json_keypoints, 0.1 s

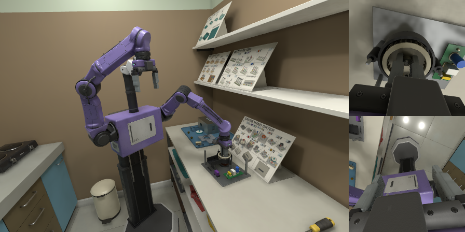R 351 -74 598, 0 0 -100, 0 -100 0, 94. L 507 365 81, 0 1 -100, 92 -39 0, 16. Base. Camera 975 -497 682, -70 65 -30, 70 71 -8
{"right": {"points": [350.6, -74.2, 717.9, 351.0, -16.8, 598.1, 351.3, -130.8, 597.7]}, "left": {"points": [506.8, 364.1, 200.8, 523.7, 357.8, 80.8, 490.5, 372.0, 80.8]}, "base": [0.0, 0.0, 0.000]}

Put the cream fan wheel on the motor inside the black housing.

{"right": {"points": [350.3, -74.2, 717.9, 350.8, -16.7, 598.2, 351.1, -130.7, 597.7]}, "left": {"points": [506.9, 364.2, 191.7, 516.4, 361.0, 71.7, 498.0, 368.8, 71.7]}, "base": [0.0, -0.1, 0.000]}
